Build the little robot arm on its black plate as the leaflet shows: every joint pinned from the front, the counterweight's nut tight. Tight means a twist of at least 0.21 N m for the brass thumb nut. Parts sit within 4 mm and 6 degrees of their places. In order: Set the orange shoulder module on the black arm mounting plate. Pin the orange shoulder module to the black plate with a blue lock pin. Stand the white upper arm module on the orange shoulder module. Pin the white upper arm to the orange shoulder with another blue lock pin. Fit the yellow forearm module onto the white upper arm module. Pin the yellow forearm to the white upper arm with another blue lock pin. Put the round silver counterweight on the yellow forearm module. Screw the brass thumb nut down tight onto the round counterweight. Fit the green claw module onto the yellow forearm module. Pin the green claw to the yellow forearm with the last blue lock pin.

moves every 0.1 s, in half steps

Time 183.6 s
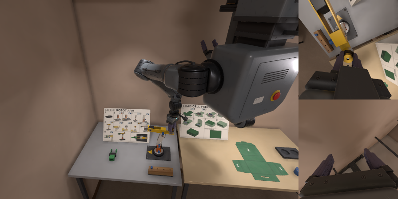C531 R605548534473427562408500460094e642643431 L543695465496600500566502575029e495574447

L500500500500490500500
hold
hold
hold
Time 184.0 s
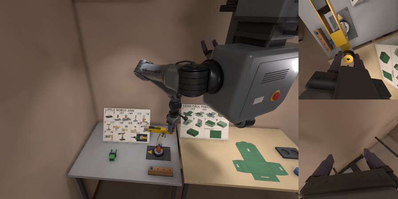C531 R605548534473427563408500460094e642643431 L543695465496600500564502577039e495575447

hold
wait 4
L503474500
L500446500500496500500
L480438498503476500500
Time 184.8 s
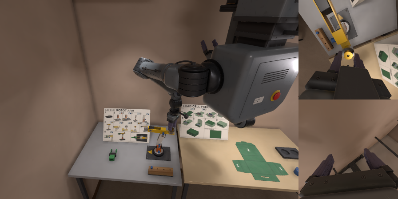C531 R605548534473427562408500460094e642643431 L544689465496600500563502578039e494570447

L459446494504454499537
L447464494504442499500
L441484494504436499500
L441496494506434498500
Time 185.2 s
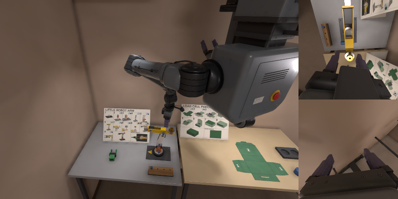C531 R605548534473427562408500460094e643643431 L533681464496600503525498597060e482566438

L442502493505436496500
L445504493505436496500
L449504495506436498500
L452504495506436498500
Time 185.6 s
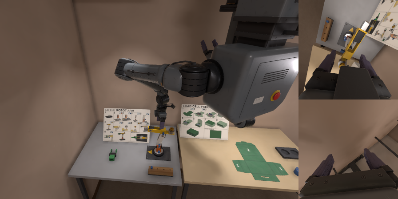C531 R605548534473427562408500460094e643643431 L520681462497600505475494597076e472568427

L455506495505436496500
L455506495505436496500
L455506495505436496500
L456508497506436495500
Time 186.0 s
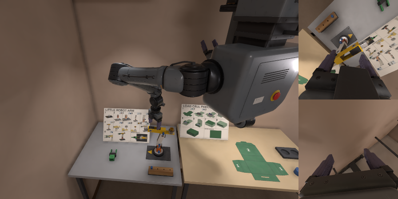C531 R605548534473427562408500460094e643643431 L510683461497600507431493572076e466570417

L458508498505436493500e481506461
L459508494505436493500e484502464
L458506496506436495500
L459508497505436493500
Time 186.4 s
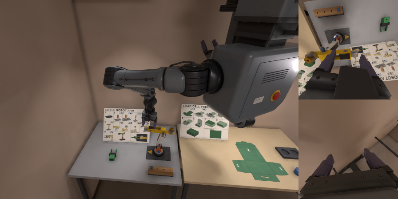C531 R605548534473427562408500460094e643643431 L501684461497599510405495530076e462572408

L461508496504436492500
L462508495505436493500
L461508496505436493500
L462508497504436492500
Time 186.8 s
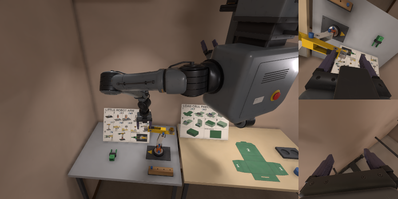C531 R605548534473427563408500460094e643643431 L492686460498599512402500480076e460574401

L461508496505438491500
L461508496505436491500
L462508495504436492500e494502474
L462508497505436491500e496502480
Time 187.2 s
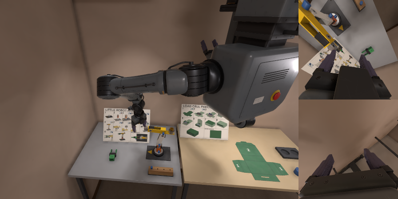C531 R605548534473427562408500460094e643643431 L483688459498599514424508436076e459576394

L461510496505438491500
L461510496504438489500
L461508496504436489500
L459508497504436489500
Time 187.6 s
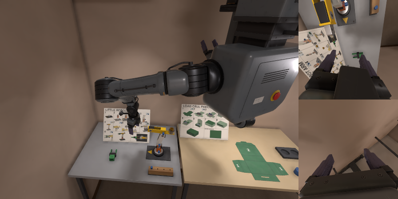C531 R605548534473427562408500460094e642643431 L474690459499599517464515408076e458577389

L459510497504436489500
L459510497504438489500
L459510494506438488500
L457510494504436486500
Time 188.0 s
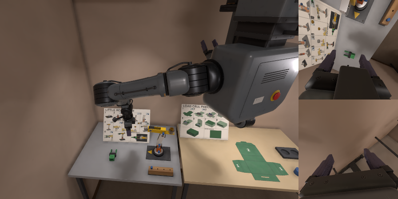C531 R605548534473427562408500460094e642643431 L465692458499598520514519403076e458579385

L455510495503436487500e501502492
L456510497503438487500e501502494
L455510495504438486500e501506492
L451512493504438486500
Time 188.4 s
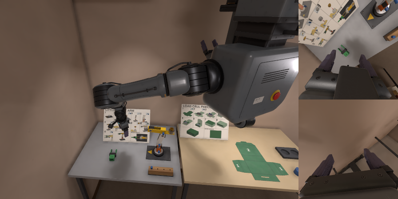C531 R605549534473427563408500460094e643643431 L455695457499598521560517422076e458581383

L451510496504438486500
L449512495503436485500
L444514494505436483500
L438514494506438485500
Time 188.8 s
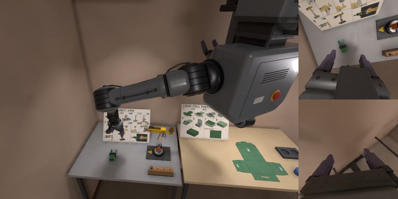C531 R605548534473427563408500460094e643643431 L443698456500597524592510461076e459584382

L437514492504442486500
L441510494503452487500
L451508496502462490500
L472504497501480494500
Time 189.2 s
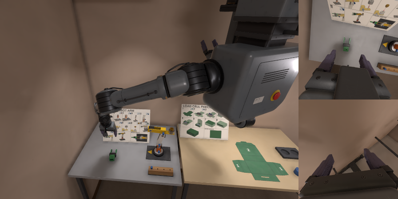C531 R605548534473427563408500460094e643643431 L430700455500596526600501498076e460588385

L493502498499494498500
hold
hold
hold
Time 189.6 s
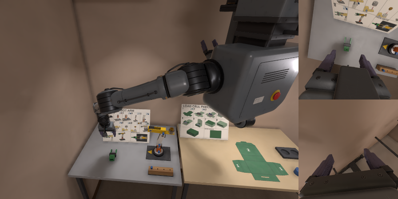C531 R605548534473427563408500460094e643643431 L429700455500597526600500501076e461588385

R500506500e500506500 L500506500e498500501
R500516500e500516500 L500516500e498512501
R500528500e500528500 L500528500e499526498
R500538500e500538500 L500538500e500536500
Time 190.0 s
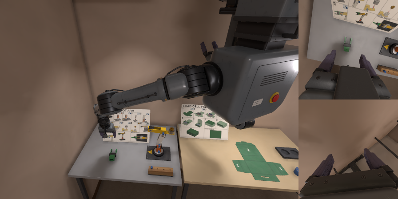C531 R605552534473427563408500460094e643646430 L429704454500597526600500501076e460591386

R500548500e502542496 L500546500e501544502
R500552500e503542495 L500552500e503548503
R500546500e502542499 L500548500e501544502
R500542500e500542500 L500544500e500542500
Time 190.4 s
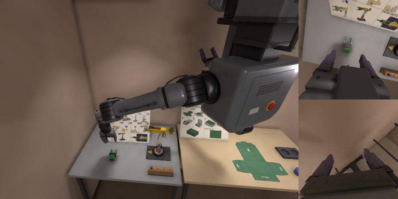C531 R605563534473427563408500460094e643656429 L429715455500597526600500501076e461601386

R500540500e500542500 L499540498e500542497
R500542500e500540500 L499542498e500542497
R500540500e500540500 L500542500e500540500
R500538500e498540501 L501538502e499538498
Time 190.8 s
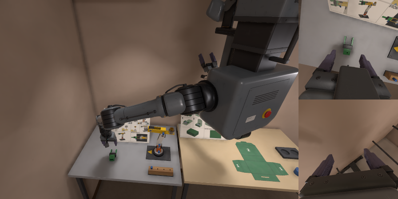C531 R605571534473427563408500460094e643665429 L429723454500597526600500501076e461611386

R500538500e498540501 L500536500e499538496
R500538500e498540501 L499538498e500538497
R500540500e500540500 L500542500e500540500
R500542500e502540499 L500542500e500542500
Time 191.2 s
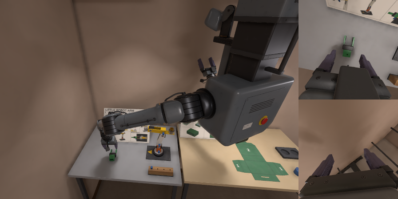C531 R605581534473427562408500460094e643674430 L429733455500597526600500501076e461620386

R500540500e500540500 L500540500e499540498
R500540500e500540500 L500540500e499540498
R500538500e500540500 L500538500e499538498
R500534500e498540504 L500534500e497534497
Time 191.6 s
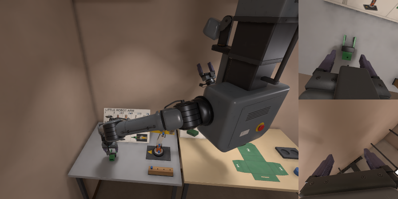C531 R605590534473427563408500460094e643683429 L429742454500597526600500501076e461629386

R500522500e496536508 L500522500e497528493
R500510500e498520507 L500510500
hold
hold
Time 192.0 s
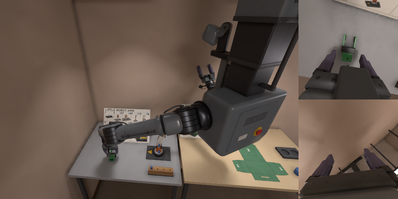C531 R605593534473427562408500460094e642688431 L429745454500597526600500501076e460632385

hold
hold
L499520506
L499540511
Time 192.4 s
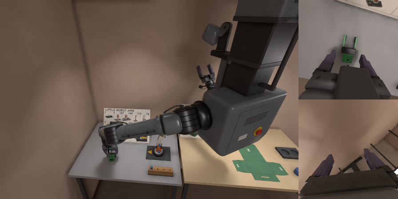C531 R605593534473427563408500460094e643688431 L429748455500597526600500501076e461634387

L501548514
L500546513
L500538510
L499528506501500502500
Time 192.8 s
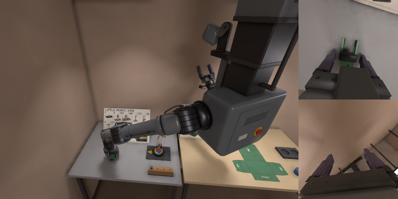C531 R605593534473427563408500460094e643688431 L429757458500597526600500501076e466641395

L500514503
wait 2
L500500500500500500460
L500500500500500500460
L500500500500500500460
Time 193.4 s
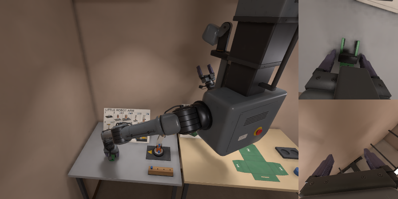C531 R605593534473427563408500460094e643688431 L429758458500596526600500501076e466642396

hold
hold
L500500500500500500460
L500500500500500500490
L500500500500500500490
L500500500500500500490
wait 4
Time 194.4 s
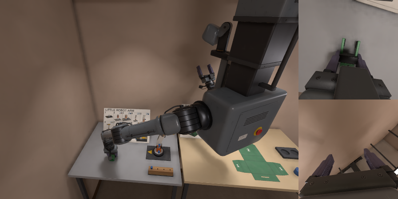C531 R605593534473427562408500460094e643688431 L429758458500596526600500501051e466642395

L500474500
L501446502502498499500
L505426506510486497500
L517418512522472495500e470452416
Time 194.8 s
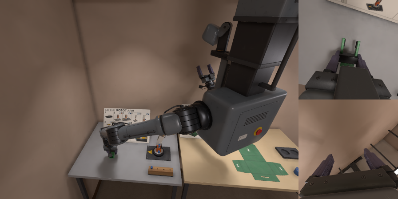C531 R605593534473427562408500460094e643688431 L430748459499596530600499506051e462636387

L531424516532462489500e480456405
L538430521540456486500e489466411
L540438521542456482500
L540442521543458480500
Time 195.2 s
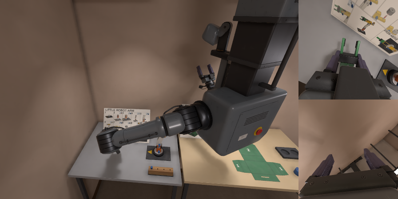C531 R605593534473427562409500460094e643688431 L438732463495584553592484535051e459627368

L539448520544460478500
L538450518544462475500
L538452518544464472500
L539454517544468469500
